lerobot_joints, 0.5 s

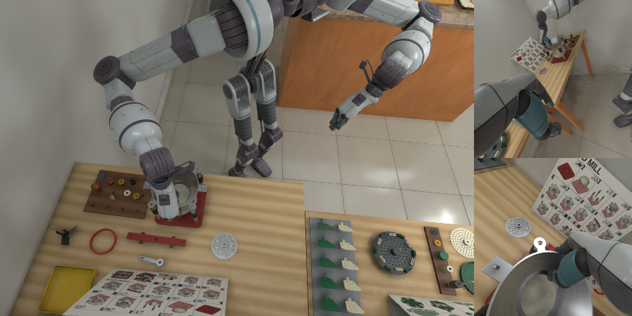R joints -42 46 56 122 56 -81 33, 263 -664 132, -25 18 -95, 75 -59 -31, 0, tips 22 50 153, 34 66 154, 8 66 155. L joints 77 52 -75 133 85 -60 -15, 414 23 226, -2 -2 -100, 2 100 -2, 23, tips 21 -28 153, 22 -88 154, 9 -54 93. Torso joints 544. Base. Camera 663 -740 1113, -37 34 -87, 63 78 3
{"right_j1.pos": -42.5, "right_j2.pos": 46.4, "right_j3.pos": 55.8, "right_j4.pos": 122.3, "right_j5.pos": 55.9, "right_j6.pos": -80.7, "right_j7.pos": 32.7, "right_grip.pos": 0, "right_thumb_x.pos": 21.5, "right_thumb_y.pos": 49.7, "right_thumb_z.pos": 152.8, "right_index_x.pos": 33.7, "right_index_y.pos": 66.1, "right_index_z.pos": 154.2, "right_middle_x.pos": 8.1, "right_middle_y.pos": 66.0, "right_middle_z.pos": 154.8, "left_j1.pos": 76.5, "left_j2.pos": 51.8, "left_j3.pos": -74.9, "left_j4.pos": 133.0, "left_j5.pos": 85.0, "left_j6.pos": -59.8, "left_j7.pos": -14.8, "left_grip.pos": 19, "left_thumb_x.pos": 21.5, "left_thumb_y.pos": -27.9, "left_thumb_z.pos": 153.0, "left_index_x.pos": 22.1, "left_index_y.pos": -88.5, "left_index_z.pos": 154.2, "left_middle_x.pos": 8.6, "left_middle_y.pos": -54.3, "left_middle_z.pos": 92.9, "t1.pos": 544.1, "forward.pos": 0.0, "left.pos": 0.0, "turn_left.pos": 0.0}

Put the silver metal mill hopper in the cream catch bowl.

{"right_j1.pos": -42.3, "right_j2.pos": 46.4, "right_j3.pos": 55.5, "right_j4.pos": 121.9, "right_j5.pos": 55.5, "right_j6.pos": -81.2, "right_j7.pos": 34.0, "right_grip.pos": 0, "right_thumb_x.pos": 24.3, "right_thumb_y.pos": 72.9, "right_thumb_z.pos": 143.5, "right_index_x.pos": 31.6, "right_index_y.pos": 56.9, "right_index_z.pos": 150.6, "right_middle_x.pos": 7.4, "right_middle_y.pos": 54.3, "right_middle_z.pos": 148.8, "left_j1.pos": 76.5, "left_j2.pos": 51.8, "left_j3.pos": -74.9, "left_j4.pos": 133.0, "left_j5.pos": 85.0, "left_j6.pos": -59.7, "left_j7.pos": -14.8, "left_grip.pos": 20, "left_thumb_x.pos": 21.3, "left_thumb_y.pos": -27.6, "left_thumb_z.pos": 153.1, "left_index_x.pos": 21.8, "left_index_y.pos": -88.5, "left_index_z.pos": 154.2, "left_middle_x.pos": 8.5, "left_middle_y.pos": -54.2, "left_middle_z.pos": 92.6, "t1.pos": 544.2, "forward.pos": -0.1, "left.pos": 0.0, "turn_left.pos": 0.0}
